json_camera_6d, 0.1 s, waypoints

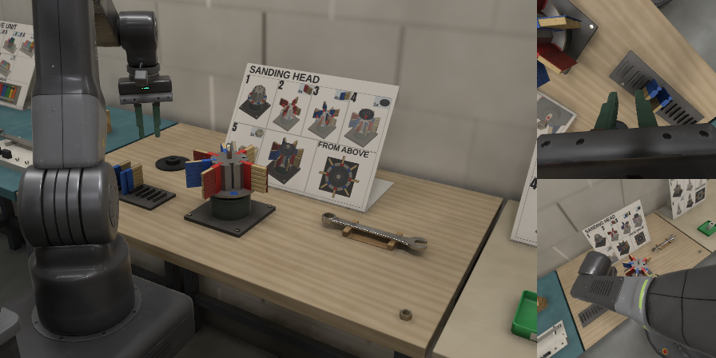R -267 -106 1236, 0 91 42, -97 10 -22, 23. Base. Camera 603, 1 -91 -42
{"arm": {"position": [-0.267, -0.106, 1.236], "rotation": [0.235, 0.407, -0.883, -0.972, 0.095, -0.215], "gripper": 0.023}, "base": [0.000, 0.000, 0.000]}

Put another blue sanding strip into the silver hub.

{"arm": {"position": [-0.292, -0.095, 1.256], "rotation": [-0.059, 0.420, -0.906, -0.998, -0.029, 0.052], "gripper": 0.023}, "base": [0.001, -0.001, 0.000]}
